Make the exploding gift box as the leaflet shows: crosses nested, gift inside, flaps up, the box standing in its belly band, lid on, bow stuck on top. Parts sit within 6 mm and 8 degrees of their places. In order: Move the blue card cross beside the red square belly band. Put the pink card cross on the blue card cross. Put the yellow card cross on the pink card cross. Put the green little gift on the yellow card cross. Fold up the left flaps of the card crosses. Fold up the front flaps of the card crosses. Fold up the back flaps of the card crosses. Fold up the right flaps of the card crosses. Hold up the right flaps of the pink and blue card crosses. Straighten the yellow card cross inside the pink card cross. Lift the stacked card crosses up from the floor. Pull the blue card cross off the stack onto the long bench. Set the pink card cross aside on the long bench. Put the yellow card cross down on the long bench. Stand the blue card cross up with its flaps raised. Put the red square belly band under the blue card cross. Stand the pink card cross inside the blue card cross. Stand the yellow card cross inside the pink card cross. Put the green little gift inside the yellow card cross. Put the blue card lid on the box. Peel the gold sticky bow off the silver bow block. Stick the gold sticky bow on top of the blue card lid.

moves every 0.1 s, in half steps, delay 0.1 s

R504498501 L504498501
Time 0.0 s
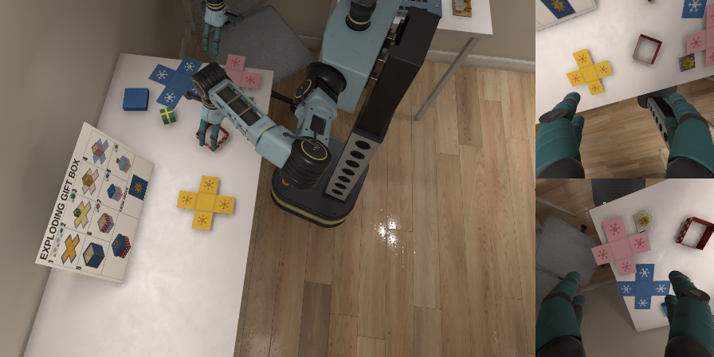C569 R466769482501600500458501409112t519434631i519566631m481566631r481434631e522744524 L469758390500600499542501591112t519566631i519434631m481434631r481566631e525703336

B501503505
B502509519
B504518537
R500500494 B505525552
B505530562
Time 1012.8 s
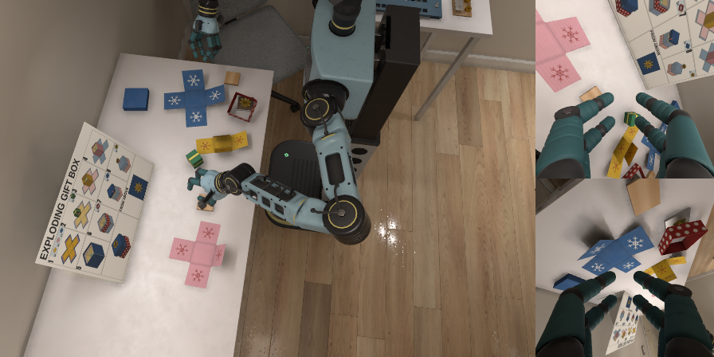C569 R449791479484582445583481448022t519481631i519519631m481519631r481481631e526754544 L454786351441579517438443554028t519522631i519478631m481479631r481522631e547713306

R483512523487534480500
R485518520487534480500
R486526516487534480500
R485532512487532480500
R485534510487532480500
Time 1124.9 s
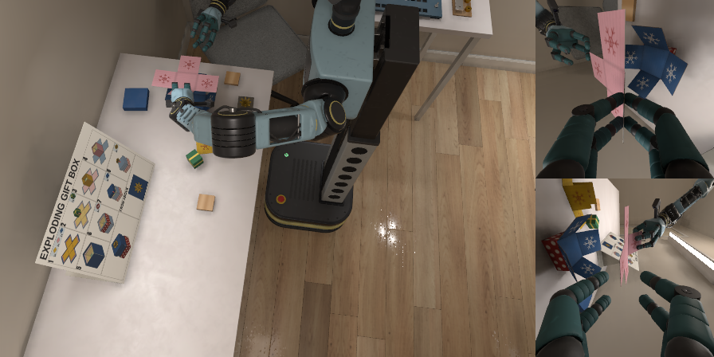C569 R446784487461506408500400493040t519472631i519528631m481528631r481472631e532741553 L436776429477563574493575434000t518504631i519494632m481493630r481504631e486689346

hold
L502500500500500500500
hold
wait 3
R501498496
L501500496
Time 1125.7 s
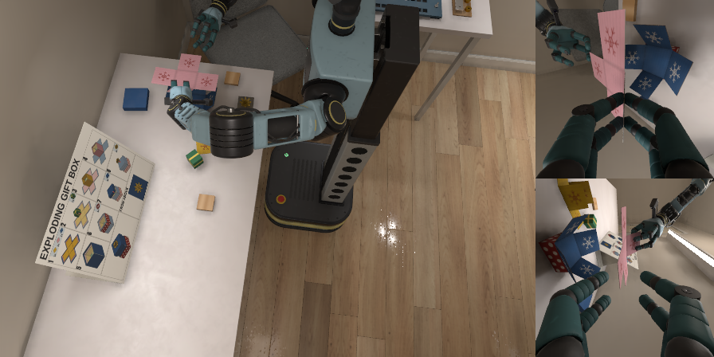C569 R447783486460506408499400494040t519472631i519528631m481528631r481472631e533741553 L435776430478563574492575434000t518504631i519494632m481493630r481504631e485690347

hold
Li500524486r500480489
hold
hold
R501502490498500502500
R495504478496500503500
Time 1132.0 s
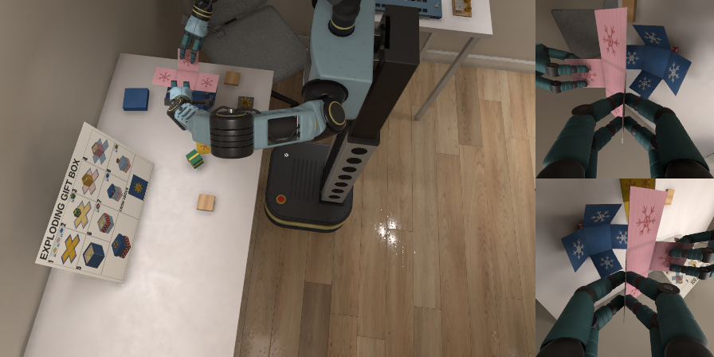C569 R439775464463576447492440420000t519496631i519507630m481505631r481494630e510689531 L436776429478563574492575434000t518505631i519494631m481493630r481504631e485689347

R500490484538502495500m500477486r500519490e484454426
R500490484538502497500
R500490484536502497500e489462417
R502492482536502497500
R502494482536502495500
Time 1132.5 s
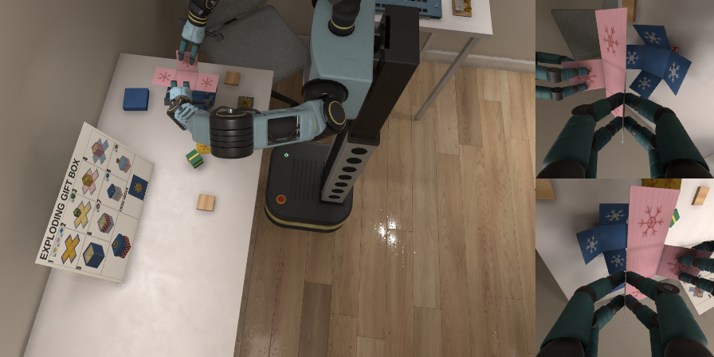C569 R439774462465589469490464407000t519496631i519507630m481505631r481494630e507679516 L435776429478563574492575434000t518505631i519494631m481493630r481504631e485690346

R500494482536502495500
R500496482536502495500
R500496482536502497500
R500496482536500497500
R502496482536500497500
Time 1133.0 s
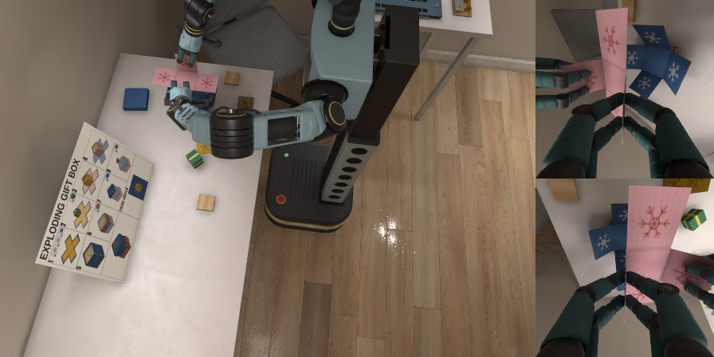C569 R439773458468595493489489401000t519495631i519507630m481505631r481494630e506674499 L435776429478563574492575434000t518505631i519494631m481493630r481504631e485690347

R502498482536502495500e486514429
R500500482536502497500e482522440
R500502484536502497500e477530451
R500502486532502498500e476532461
R502502488526502498500e478532471
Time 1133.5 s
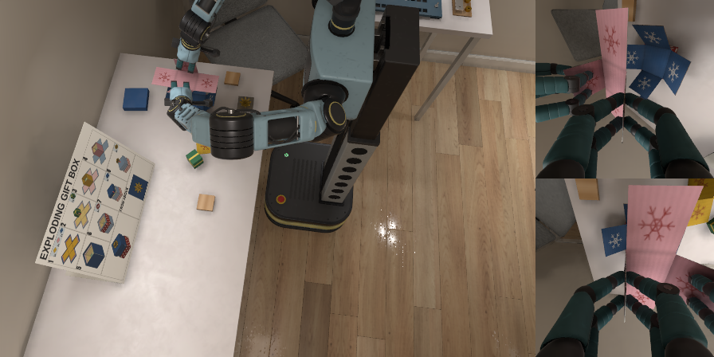C569 R438773455471594517489515402000t519495631i519506630m481505631r481494630e503677485 L435776429478563574492575434000t518505631i519494631m481493630r481504631e485690346

R503502490520502499500
R501500494514500500500e486522486
Li500522487m500520488
R502498500
hold
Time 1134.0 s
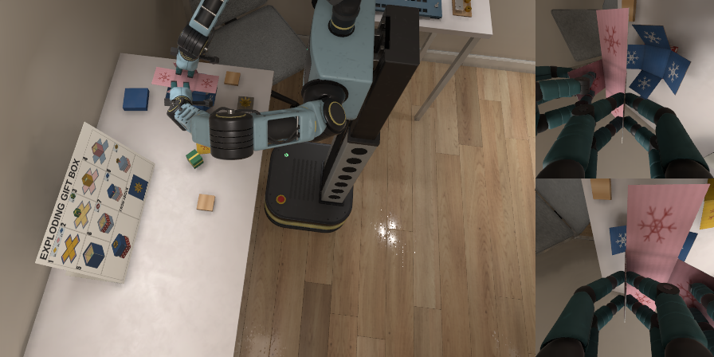C569 R438773453473591531489529405000t519495631i519506630m481505631r481494630e500681481 L435776429478563574492575434000t518505631i519494631m481493630r481504631e485690346

hold
R503498506492500501500
R503498510484500502500e496498541
R504496516474500504500e495496569
R505496522466500505500
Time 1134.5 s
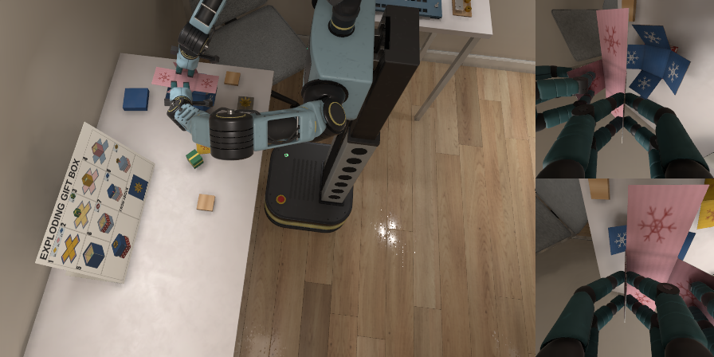C569 R438773454472592527489525404000t519495631i519507630m481505631r481494630e500681483 L435776429478563575492575434000t518505631i519494631m481493630r481504631e485690346

R505496524460500505500
R505496524458500504500
R505496522456500504500
R505498522456500504500
R503500522456500506500
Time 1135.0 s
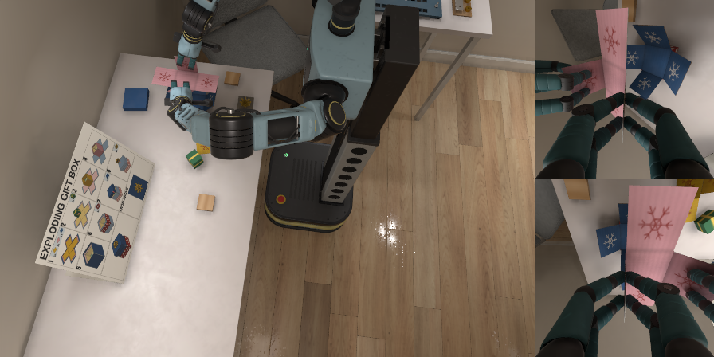C569 R439773457469595501489497401000t519495631i519507630m481505631r481494630e502679501 L435776429478563574492575434000t518505631i519494631m481493630r481504631e485690346

R505502522458500506500
R503504522458500506500
R503506522458500504500
R503506522456500504500
R505508520456500504500
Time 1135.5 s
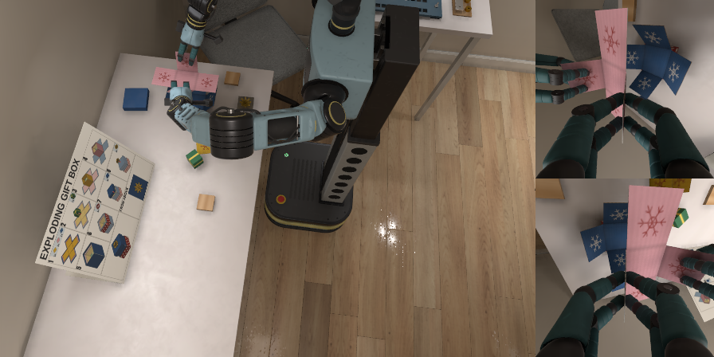C569 R439773461466590472490467406000t519495631i519507630m481505631r481494630e505683519 L435776429478563574492575434000t518505631i519494631m481493630r481504631e485690346

R505510520456500504500
R504512518458500504500
R504512518458500506500
R504512518458500506500
R504512516456500506500
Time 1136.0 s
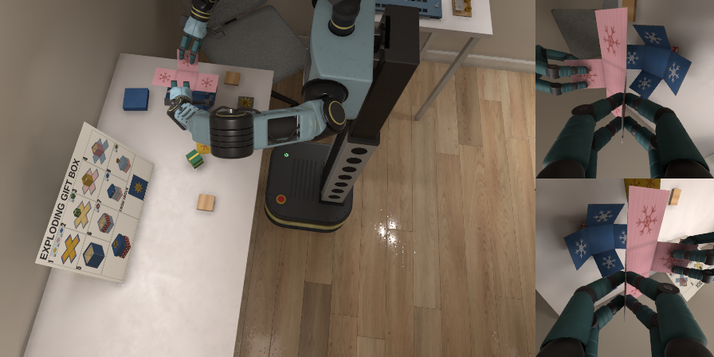C569 R439775464463576447492441420000t519495631i519507630m481505631r481494630e510697537 L435776429478563574492575434000t518505631i519494631m481493630r481504631e485689346

R502514516458500506500
R502514516460500505500
R502512514466500505500
R503510510472500504500
R505506505480500503500
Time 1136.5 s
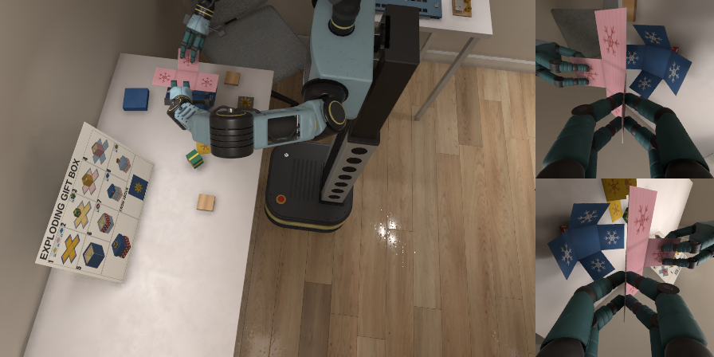C569 R439778467461558428495421439000t519496631i519507630m481505631r481494630e517717549 L435776430478563574492575434000t518505631i519494631m481493630r481504631e485689346

Lr500479487
hold
hold
hold
L504498501494500501500e500502500
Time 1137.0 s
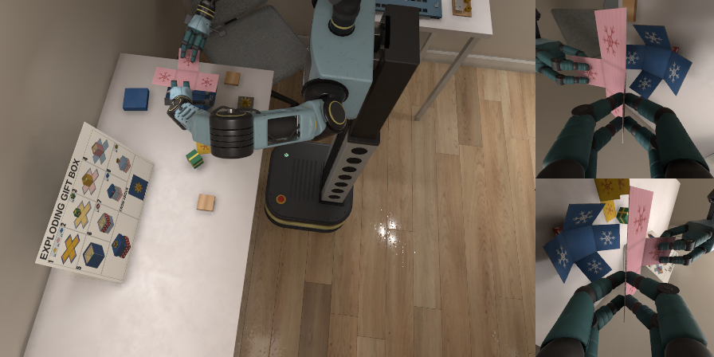C569 R440779467461553425495417444000t519496631i519507630m481505631r481494630e520723550 L436776430478563574492575434000t518505631i519494631m481493630r481504631e485690346

L505494503486500502500e500498500
L505490505478500503500e500496502
L503488508476502503500e501496504
Rt499514493i500480488m500476485r500518490 L503488510474500504500e499502504
L504488512468500504500e494510503
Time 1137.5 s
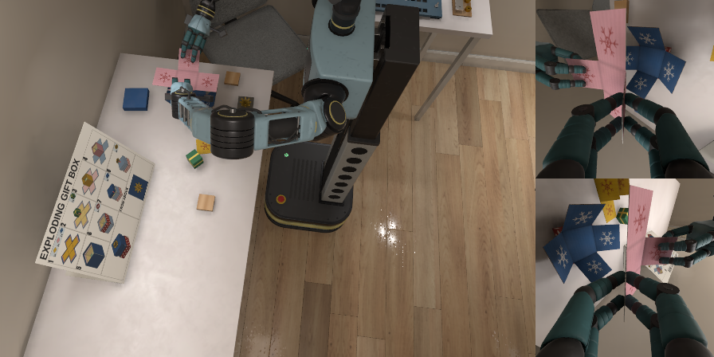C569 R440779467461553425495417444000t519496631i519506630m481505631r481494630e520723550 L436775430478571567491567426000t518505631i519494631m481493630r481504631e485689346

L502488512465498507500e489512506
L497488508463498507500e485516510
L497490506467496507500e485518510
L499492504475498505500e485520510
L501494504482498504500e489516508
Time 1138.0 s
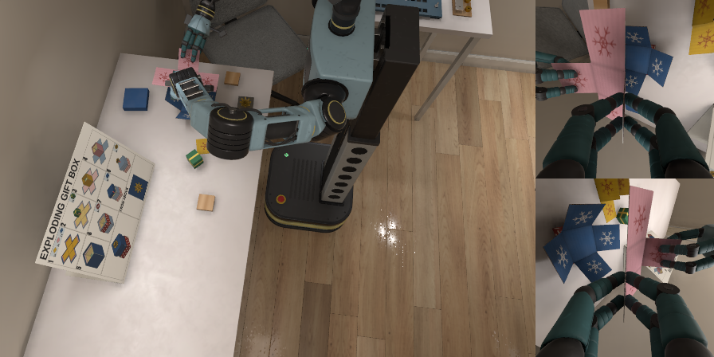C569 R440779467461553425495417444000t518495631i519506630m481505631r481494630e520724550 L436774432475584549490548413000t518505631i519494631m481493630r481504631e484691348

hold
hold
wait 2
Lt500491496i500516492m500514493r500485492
Lt500497499i500505498m500504498r500495498
Lt500501500i500499500m500499500r500501500
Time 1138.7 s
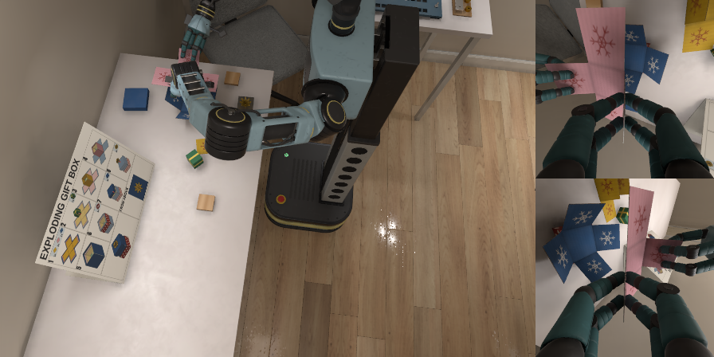C569 R440779467461553425495417444000t518495631i519506630m481505631r481494630e520724550 L436773433474586544490543410000t518505631i519494631m481493630r481504631e483692348

Lt500503500i500497500m500497500r500503500
Lt500506500i500495500m500495500r500506500
Lt500518499i500483499m500482500r500519499
Lt500516500i500485500m500486501r500516500
Lt500510500i500490500m500491501
